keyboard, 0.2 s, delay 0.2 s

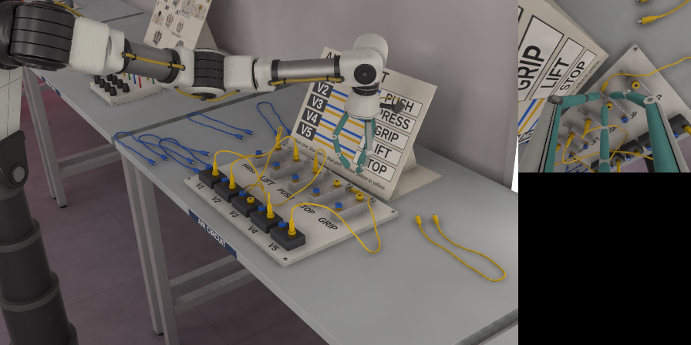R 177 809 1494, -10 99 10, -69 0 -73, 23, tips 0 -18 200, 16 9 199, -16 9 200. Base. Camera 902, -3 48 88, 100 7 0

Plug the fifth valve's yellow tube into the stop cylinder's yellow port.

> d1 f9 x6 thumb 0 2 -1 index -3 -2 -1 middle 4 -2 -1
